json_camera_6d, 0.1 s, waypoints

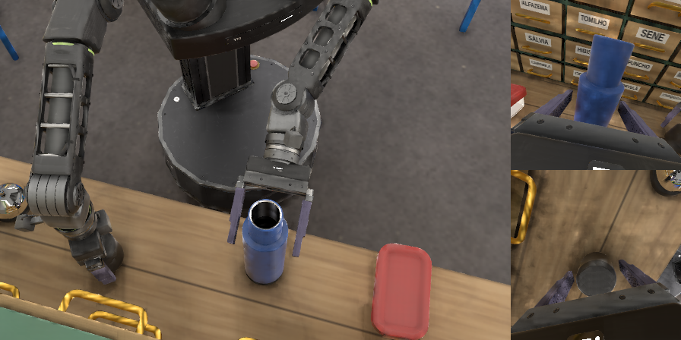R -297 158 1043, 1 47 88, -36 -82 44, 100. L 15 127 936, -20 96 -18, -98 -18 11, 102. Camera 1024, -1 -47 -88
{"right": {"position": [-0.297, 0.158, 1.043], "rotation": [-0.933, 0.322, -0.160, -0.359, -0.822, 0.443], "gripper": 0.100}, "left": {"position": [0.015, 0.127, 0.936], "rotation": [-0.072, -0.198, -0.978, -0.977, -0.185, 0.109], "gripper": 0.102}}

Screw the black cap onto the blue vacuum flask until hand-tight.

{"right": {"position": [-0.296, 0.158, 1.045], "rotation": [-0.936, 0.314, -0.158, -0.351, -0.827, 0.440], "gripper": 0.100}, "left": {"position": [0.013, 0.138, 0.933], "rotation": [-0.067, -0.200, -0.978, -0.980, -0.173, 0.102], "gripper": 0.101}}
